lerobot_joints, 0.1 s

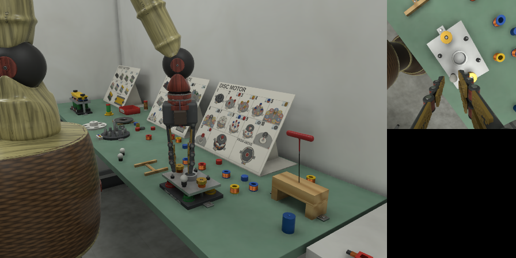R joints 26 2 42 109 0 25 86, 407 -185 112, 1 -1 -100, 93 -38 1, 32. Torso joints 260. Base. Camera 98 -934 449, 40 87 -28, 91 -42 -1
{"j1.pos": 26.1, "j2.pos": 2.2, "j3.pos": 42.5, "j4.pos": 109.3, "j5.pos": -0.4, "j6.pos": 25.4, "j7.pos": 86.5, "grip.pos": 24, "t1.pos": 259.6, "forward.pos": 0.0, "left.pos": 0.0, "turn_left.pos": 0.0}

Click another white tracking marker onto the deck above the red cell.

{"j1.pos": 22.0, "j2.pos": -1.1, "j3.pos": 42.6, "j4.pos": 112.7, "j5.pos": -0.4, "j6.pos": 25.3, "j7.pos": 89.2, "grip.pos": 27, "t1.pos": 259.6, "forward.pos": 0.0, "left.pos": 0.0, "turn_left.pos": 0.0}
